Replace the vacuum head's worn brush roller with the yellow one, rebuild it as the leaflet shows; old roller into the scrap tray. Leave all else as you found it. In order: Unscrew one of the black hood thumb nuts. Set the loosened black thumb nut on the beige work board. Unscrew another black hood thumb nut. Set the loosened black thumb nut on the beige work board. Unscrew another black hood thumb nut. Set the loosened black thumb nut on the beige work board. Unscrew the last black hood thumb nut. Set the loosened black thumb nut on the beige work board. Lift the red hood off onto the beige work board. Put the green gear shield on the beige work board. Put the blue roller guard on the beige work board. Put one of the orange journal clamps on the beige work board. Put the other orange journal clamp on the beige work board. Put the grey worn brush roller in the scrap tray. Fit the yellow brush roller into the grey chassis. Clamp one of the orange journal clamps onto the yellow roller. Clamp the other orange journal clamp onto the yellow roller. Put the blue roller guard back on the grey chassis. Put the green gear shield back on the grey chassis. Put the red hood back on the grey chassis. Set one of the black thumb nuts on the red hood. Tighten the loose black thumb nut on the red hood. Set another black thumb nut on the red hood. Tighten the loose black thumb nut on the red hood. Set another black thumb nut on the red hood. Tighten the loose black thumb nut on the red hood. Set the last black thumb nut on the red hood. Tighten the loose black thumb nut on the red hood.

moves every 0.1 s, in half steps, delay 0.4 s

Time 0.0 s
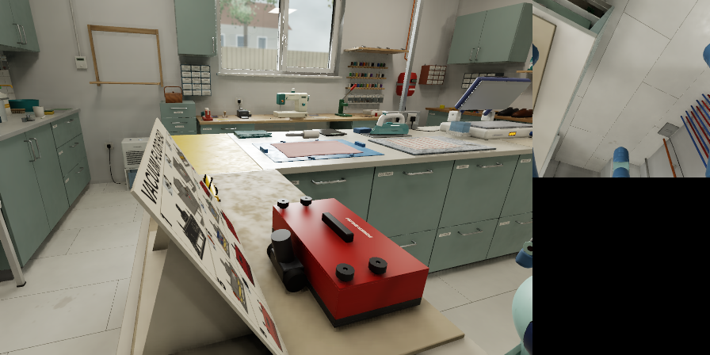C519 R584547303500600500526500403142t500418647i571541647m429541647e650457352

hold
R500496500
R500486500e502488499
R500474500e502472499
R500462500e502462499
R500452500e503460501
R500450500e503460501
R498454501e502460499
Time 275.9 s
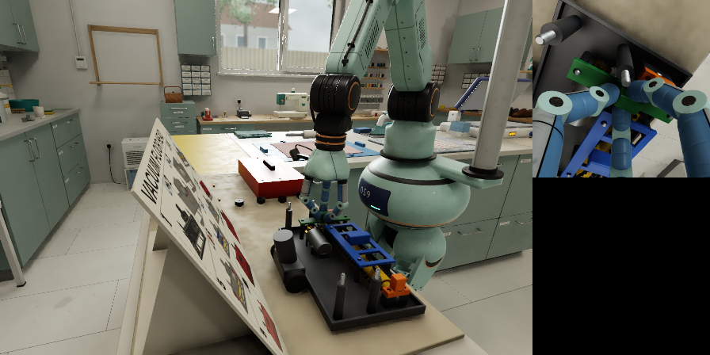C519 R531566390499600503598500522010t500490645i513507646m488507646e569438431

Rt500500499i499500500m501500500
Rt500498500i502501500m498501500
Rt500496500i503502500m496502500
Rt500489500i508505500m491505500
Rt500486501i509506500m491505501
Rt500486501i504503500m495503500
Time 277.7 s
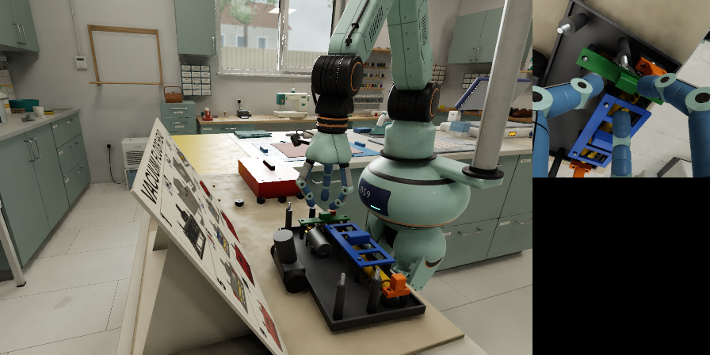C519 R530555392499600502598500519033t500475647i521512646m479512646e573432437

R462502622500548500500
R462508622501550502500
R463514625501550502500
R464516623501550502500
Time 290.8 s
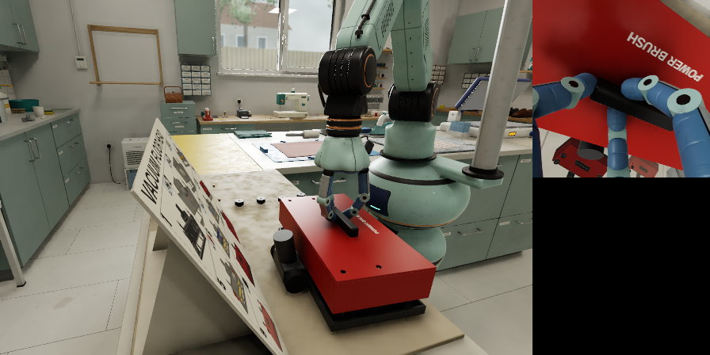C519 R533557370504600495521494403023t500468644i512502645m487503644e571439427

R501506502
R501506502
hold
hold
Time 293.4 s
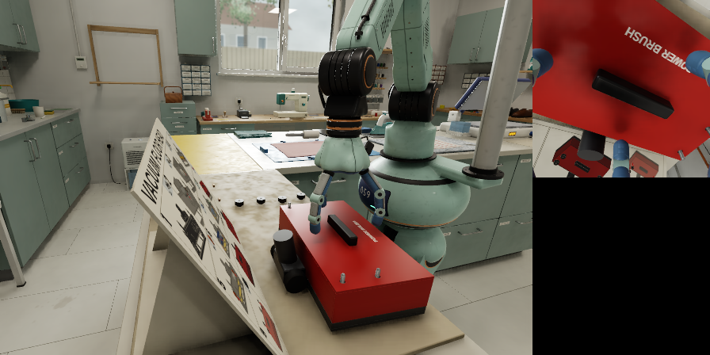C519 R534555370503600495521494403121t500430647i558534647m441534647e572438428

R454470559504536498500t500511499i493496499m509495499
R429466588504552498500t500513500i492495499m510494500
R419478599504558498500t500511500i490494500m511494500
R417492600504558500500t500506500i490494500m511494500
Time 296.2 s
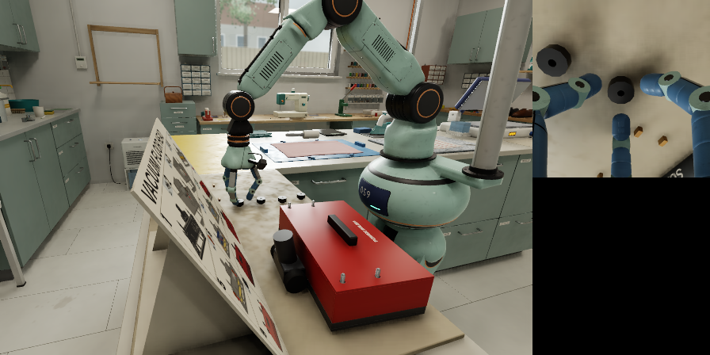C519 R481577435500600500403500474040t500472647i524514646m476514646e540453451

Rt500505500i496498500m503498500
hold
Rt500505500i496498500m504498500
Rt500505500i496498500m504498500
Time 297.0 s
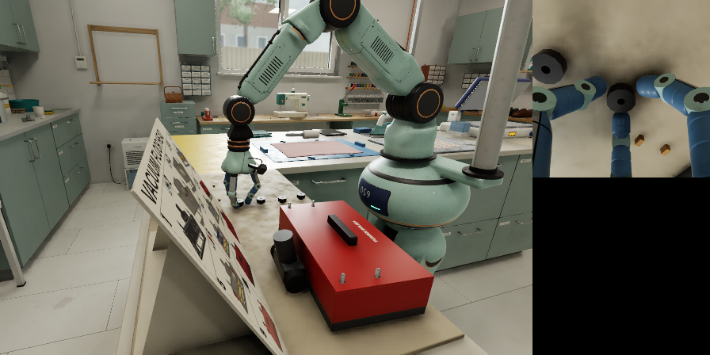C519 R481579435500600500403500474028t500479647i519511647m480511646e540454451

Rt500503498i497498498m503498498
Rt500507496i490494495m509495496
Rt500512494i485491491m514491492
Rt500513494i484491491m515491492
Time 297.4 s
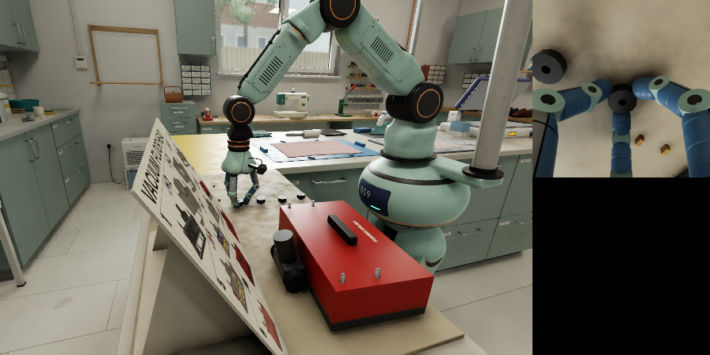C519 R481579435500600500403500474022t500483647i517510647m482510647e540454451

Ri484491491
hold
R498498501
R498494501
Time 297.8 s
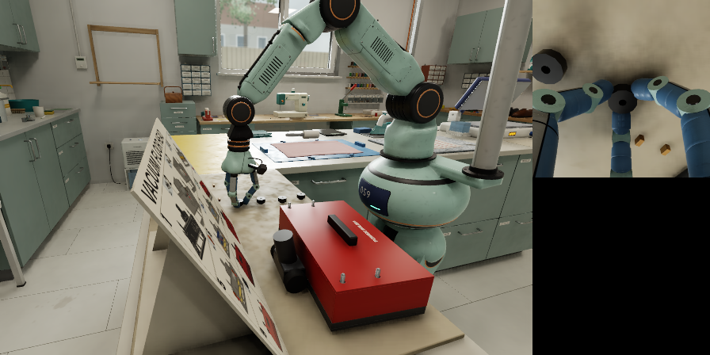C519 R481579435500600500403500474020t500484646i516510646m484509646e540454451

R500488500
R499470498
R499456498
R502468499
hold
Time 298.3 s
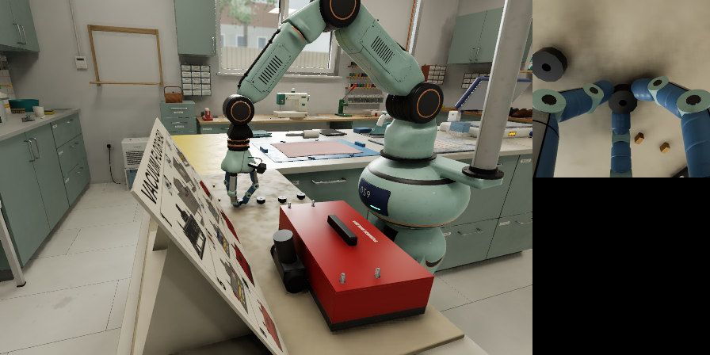C519 R481577435500600500403500474020t500484646i516510646m484509646e540453452

R499500498
hold
R502498495500494500500
R516484462500458500500i485490491m515493492
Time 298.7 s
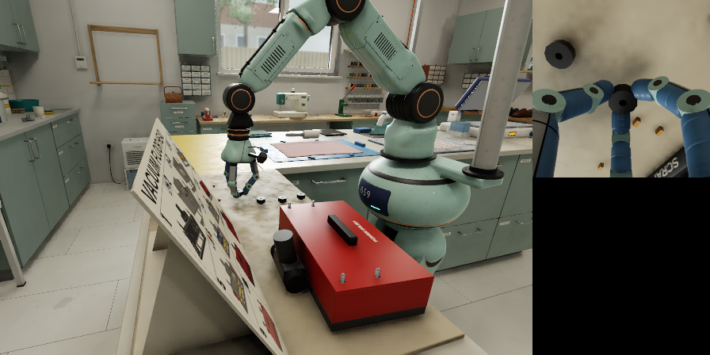C519 R481571435500600500403500474020t500484646i516510646m484509646e543450452

R531470427500422500500
R541464408500406500500
R542462405500402500500
R541466408499402498500
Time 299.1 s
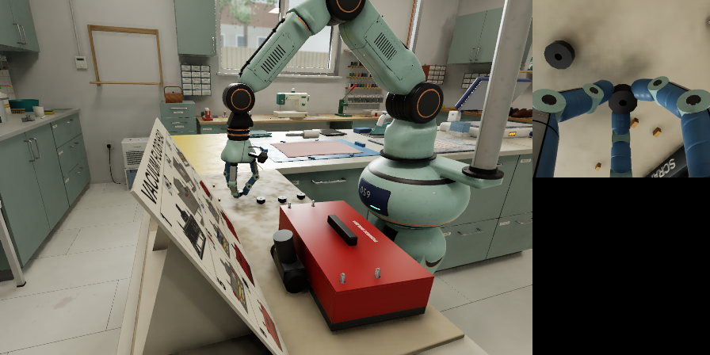C519 R482570432500600500408500462020t500484646i516509646m484509646e544449451

R541468408499402498500
R542470407500404500500
R544468402500402500500
R543468403500400500500
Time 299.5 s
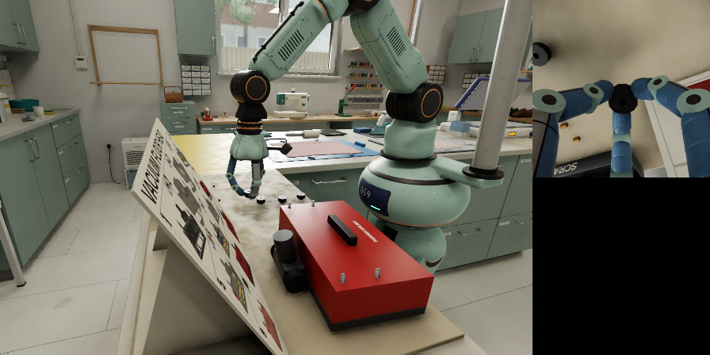C519 R492562410500600500464500407019t500484646i516509646m484510645e551445442

R541468404499400498500i483491491
R539470404499402498500
R539474404499404498500
R539474404498404501500
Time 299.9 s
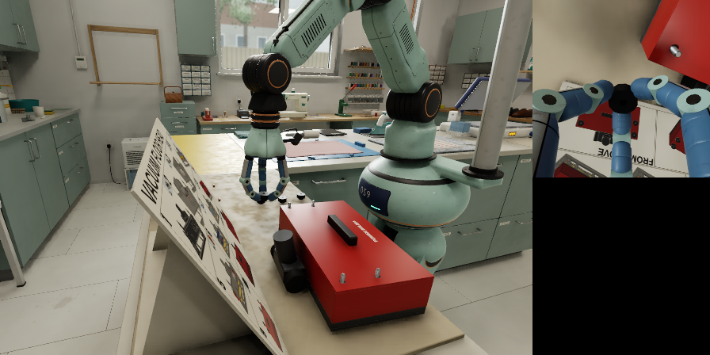C519 R501556391500600500528501404019t500484646i516509646m484510645e558443434

R540472406498402501500
R542474405500402500500
R542480405499404498500
R541486404499404498500
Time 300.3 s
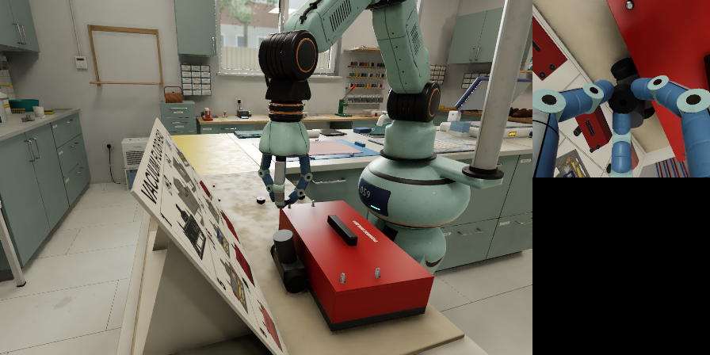C519 R510549368500600500590500456019t500484646i516509646m484510645e562445426

R540490402499400498500
R539504404498402501500
R536518412498410501500
R521522449498446501500
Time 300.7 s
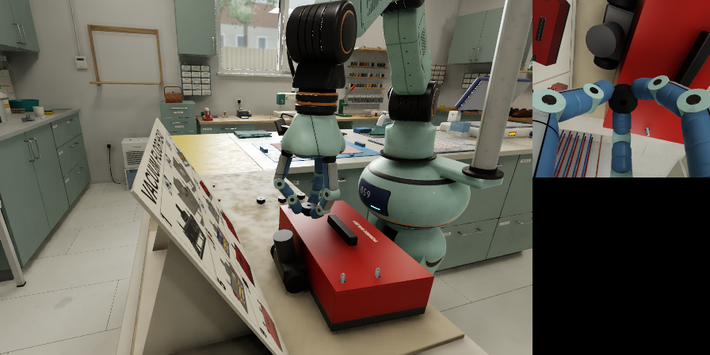C519 R518544350500600501598500519019t500484646i516509646m484510645e566451415

R506520484497480499500
R498514501i483491490m513493493
R499510503
R500506500
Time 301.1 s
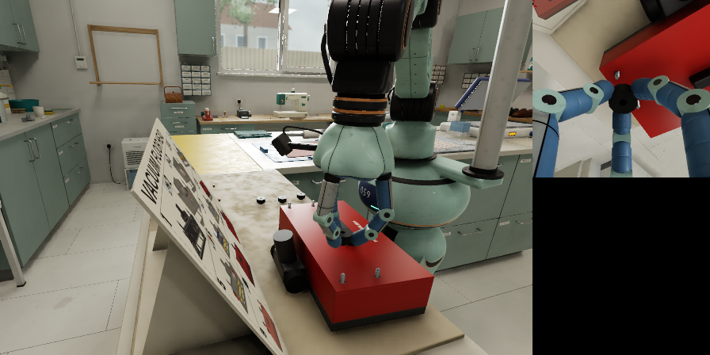C519 R526547332500600501570500571019t500484646i516509646m484510645e568461405

hold
hold
hold
R502514499
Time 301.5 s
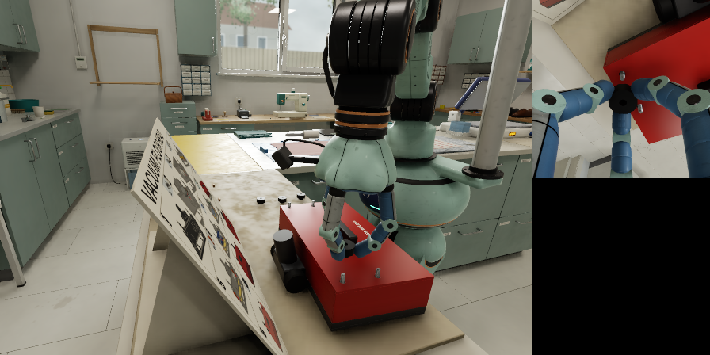C519 R525549332500600500569500572019t500484646i516509646m484509645e568462404

R502528499
R502532499
R500526500
R502520499
R502518499
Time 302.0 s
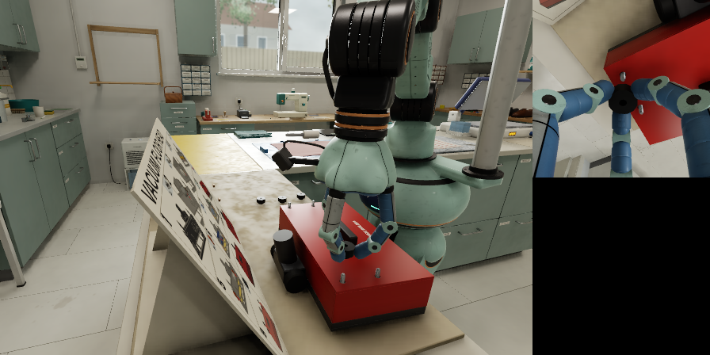C519 R526552332500600500569500572019t500484646i516509646m484509645e567463404

R502514499
R500512500
R500510500
R500508500
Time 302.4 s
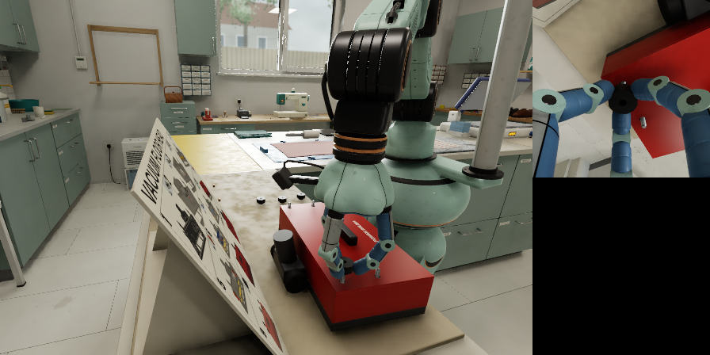C519 R526557332500600500569500572019t500484646i516509646m484509645e567465403

R500504500
hold
hold
R500500500500546500500
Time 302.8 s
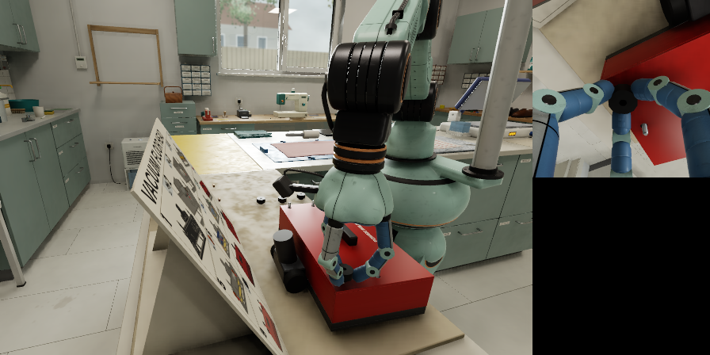C519 R526559332500600500569500572019t500484646i516509646m484509645e567466403

R500500500500592500500
R500500500500608500500
R502500499500612500500
R502500499500610500500
R501500497500612500500
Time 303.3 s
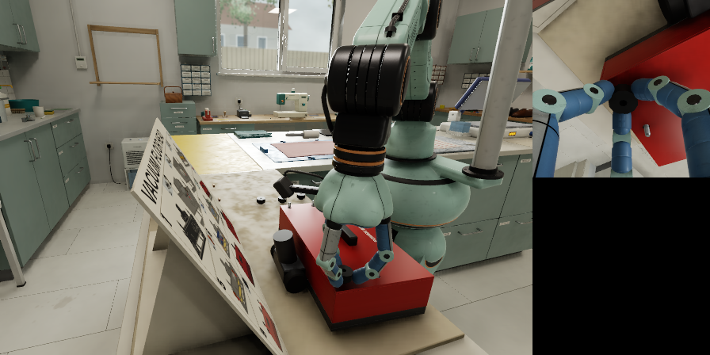C519 R526560332500600500589500546019t500484646i516509646m484510645e567465403

R501500497500612500500t501512494i482492491m513493494
R501500497499612498500
R501500497499610498500
R501502497500612500500
